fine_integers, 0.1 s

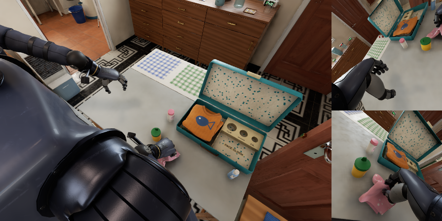R 286 -106 74, 3 -1 -100, 97 -24 3, 1, tips 17 43 122, 21 60 126, 3 57 124, -12 53 122, -28 54 109. L 378 256 202, 0 0 -100, -80 59 0, 61, tips 15 -9 125, 21 -85 125, 4 -86 126, -12 -85 122, -27 -88 109. Base. Camera 87 -258 765, 47 33 -82, 57 -82 -1
28585,-10619,7433,24461,19231,277,97,1653,4257,12172,2078,5987,12571,279,5722,12438,-1243,5283,12197,-2789,5448,10901,37760,25632,20208,-14142,28006,23,6148,1486,-880,12475,2132,-8501,12548,365,-8556,12564,-1248,-8547,12195,-2704,-8776,10879,0,0,0

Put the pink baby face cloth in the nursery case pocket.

29212,-11794,9525,24417,19542,160,0,2095,7320,10390,1939,3649,11542,425,4708,11965,-1243,5283,12195,-2784,5437,10901,37742,25625,20206,-14140,28005,23,6175,1493,-853,12474,2128,-8494,12548,369,-8576,12567,-1243,-8534,12196,-2697,-8683,10881,-4,0,-2
